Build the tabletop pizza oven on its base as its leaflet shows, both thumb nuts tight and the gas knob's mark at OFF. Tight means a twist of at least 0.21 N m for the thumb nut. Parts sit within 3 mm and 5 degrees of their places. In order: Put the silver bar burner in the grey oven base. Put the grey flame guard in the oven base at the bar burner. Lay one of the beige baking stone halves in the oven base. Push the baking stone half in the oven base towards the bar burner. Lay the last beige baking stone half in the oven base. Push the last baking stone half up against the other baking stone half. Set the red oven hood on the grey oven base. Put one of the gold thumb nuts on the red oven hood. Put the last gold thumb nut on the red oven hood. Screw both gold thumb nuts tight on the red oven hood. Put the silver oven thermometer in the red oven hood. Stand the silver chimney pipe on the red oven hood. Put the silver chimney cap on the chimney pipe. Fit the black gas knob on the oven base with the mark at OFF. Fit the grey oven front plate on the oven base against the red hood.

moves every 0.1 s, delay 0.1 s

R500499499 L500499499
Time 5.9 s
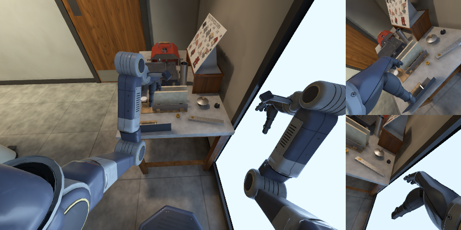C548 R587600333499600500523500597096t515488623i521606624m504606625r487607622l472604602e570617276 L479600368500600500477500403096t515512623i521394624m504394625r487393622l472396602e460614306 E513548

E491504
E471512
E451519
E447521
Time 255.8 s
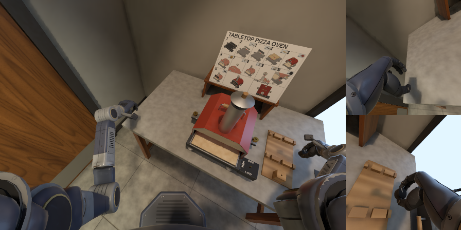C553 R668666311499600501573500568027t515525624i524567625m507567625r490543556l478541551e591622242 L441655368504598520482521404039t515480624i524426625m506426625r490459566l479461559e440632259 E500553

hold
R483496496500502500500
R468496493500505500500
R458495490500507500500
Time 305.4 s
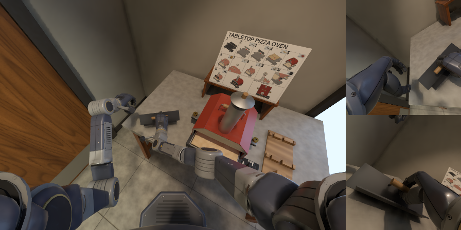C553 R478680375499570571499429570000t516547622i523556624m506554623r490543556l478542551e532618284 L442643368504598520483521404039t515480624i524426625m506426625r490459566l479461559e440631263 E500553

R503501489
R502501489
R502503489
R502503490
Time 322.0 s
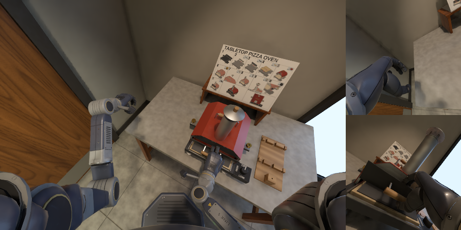C553 R550672313533572561536431562043t515516624i524574626m506575626r490543556l478542551e569623208 L442643368504598520483521404039t515480624i524426625m506426625r490459566l479461559e439631264 E500553

R500499499
R501499500
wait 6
R500499499t500507499i500496499m500497499
Rt501500500i500499500m500499500
Rt500499500i500502500m500502500
Rt500498500i500503500m500503500
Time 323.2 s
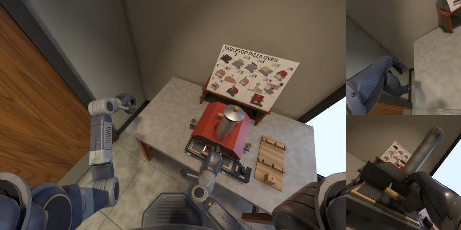C553 R551671313533572561536431562046t515514625i524575626m506575626r490543556l478542551e569623208 L442643368504598520483521404039t515480624i524426625m506426625r490459566l479461559e439631264 E500553

R500500499t500497500i500504500m500504500
Rt500494500i500508500m500508500r500499502l500499501
Rt500496500i500508500m500506500r500500504l501497503
Rt500499500r500499505l500498505
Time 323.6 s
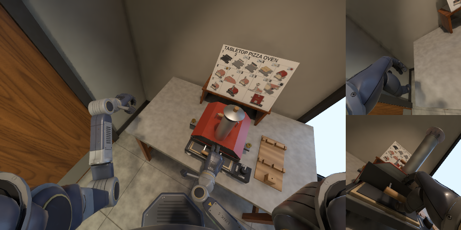C553 R551672313533572561536431562059t514509625i524584626m506582626r490542559l479540553e569623208 L442643368504598520483521404039t515480624i524426625m506426625r490459566l479461559e440631264 E500553

Ri499502500m501503499r500499505l500499506
Rr500499505l500499505
Rr500499504l500500503e496500497
Rr500499503l500500502e488499492
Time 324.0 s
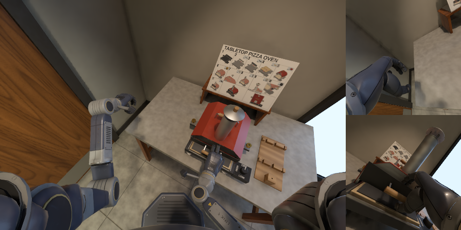C553 R551671313533572561536430562059t514510624i523584626m506583625r490541565l479539559e568623208 L442643369504598520483521404039t515480624i524426625m506426625r490459566l479461559e439631264 E500553

Re483498490
Ri500501499m500502500e481497490
Re481497490
Ri501500500e480497490
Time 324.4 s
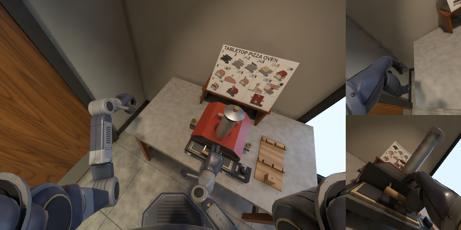C553 R551672313533572561536430562059t514510624i523585625m507583625r490540566l479539560e561622204 L442643369504598521483521404039t515480624i524426625m506426625r490459566l479461559e440631264 E500553

Re479496491
Ri500499500e479496492
Ri500499500e479496493
R500498499e484496494
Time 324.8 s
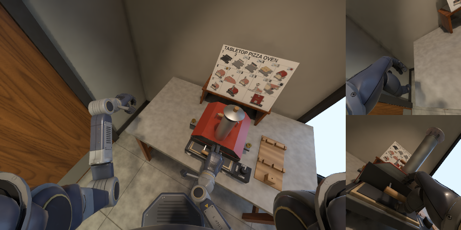C553 R551672313533572561536430562059t514510624i524584625m506583625r490540566l479539560e551620200 L442643369504598520483521404039t515480624i524426625m506426625r490459566l479461559e440631264 E500553

R500495499e492497496
R499492498
R499490496
R497487493
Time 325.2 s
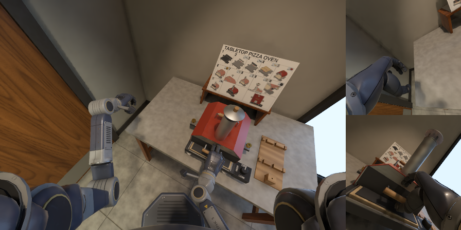C553 R550668312533572561536430562059t514510624i524583625m507585625r490540566l479539560e549618198 L442643368504598520483521404039t515480624i524426625m506426625r490459566l479461559e440631264 E500553

R493483489m500499500
R495480485499498501500
R500478482496495501500
R509481483493491501500e506473474
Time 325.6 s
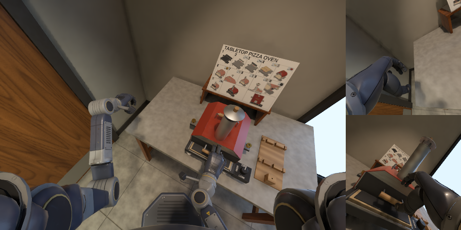C553 R548660306530574560535433566059t514510624i524583625m507584625r490540566l479539560e550612190 L442643368504598520483521404039t515480624i524426625m506426625r490459566l479461559e440631264 E500553

R519487486491487501500e509472475
R525493487489485502500
R526496487489485502500
R525498487490486501500e500481488
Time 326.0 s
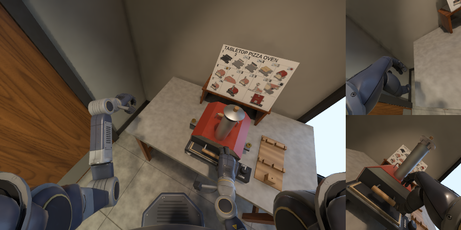C553 R559656300514585551518447583058t514510624i524583625m507584625r490540566l479539560e554600181 L442643369504598520483521404039t515480624i524426625m506426625r490459566l479461559e439631264 E500553

R525499488490486501500e481489493
R524500487489486502500e467500501
R523501485489485502500e480507505
R524502485489485502500
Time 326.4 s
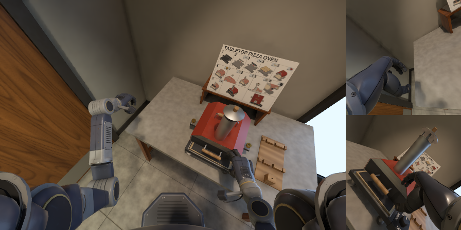C553 R568657294504591540502460591058t514510624i524583625m507584625r490540566l479539560e546599180 L442643369504598520483521404039t515480624i524426625m506426625r490459566l479461559e440631264 E500553

R525503486489485502500
R531505484490487502500
R539506480493491501500
R542505478496496500500
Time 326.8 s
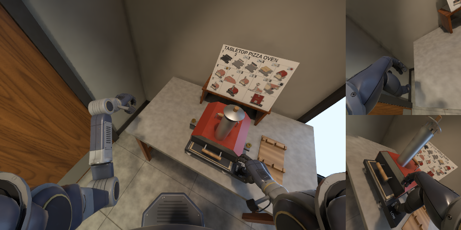C553 R582659287495596527485473595058t514510624i524583625m507584625r490540566l479539560e558601182 L442643369504598520483521404039t515480624i524426625m506426625r490459566l479461559e439631264 E500553

R539503477
R533502478500500500500e504501502
R526501482e503502502
R517500488e503501501
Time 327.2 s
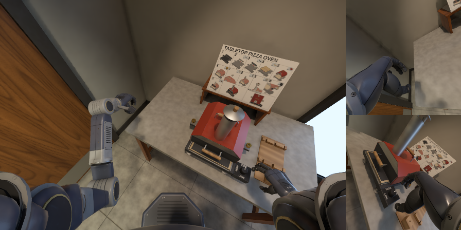C553 R598660277494596526484474595058t514510624i524583625m507584625r490540566l479539560e561601182 L442643369504598520483521404039t515480624i524426625m506426625r490459566l479461559e439631264 E500553

R508500494
hold
hold
hold
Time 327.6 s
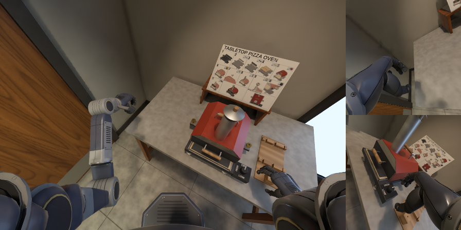C553 R599660277495597526484474595058t514510624i524583625m507584625r490540566l479539560e561601182 L442643369504598520483521404039t515480624i524426625m506426625r490459566l479461559e439631264 E500553

hold
hold
R499501499
hold
R500500499
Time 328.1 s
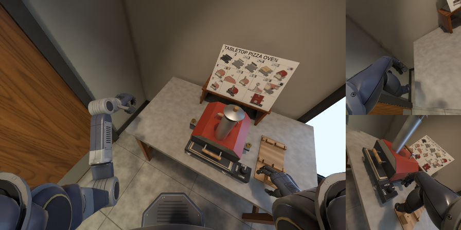C553 R599660277495597525484474595058t514510624i524583625m507584625r490540566l479539560e561601182 L442643369504598520483521404039t515480624i524426625m506426625r490459566l479461559e439631264 E500553

hold
hold
hold
hold
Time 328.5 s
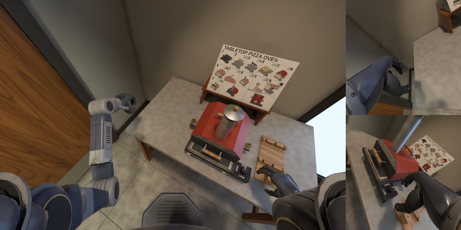C553 R599660277495597525484474595058t514510624i524583625m507584625r490540566l479539560e561601182 L442643369504598520483521404039t515480624i524426625m506426625r490459566l479461559e439631264 E500553

hold
hold
hold
hold
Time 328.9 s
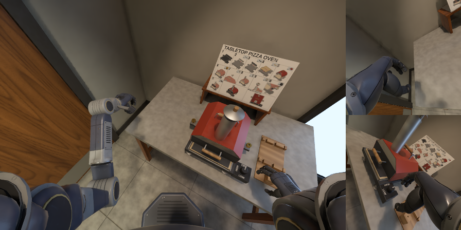C553 R599660277495597525484474595058t514510625i524583625m507584625r490540566l479539560e561601182 L442643369504598520483521404039t515480624i524426625m506426625r490459566l479461559e439631264 E500553

done
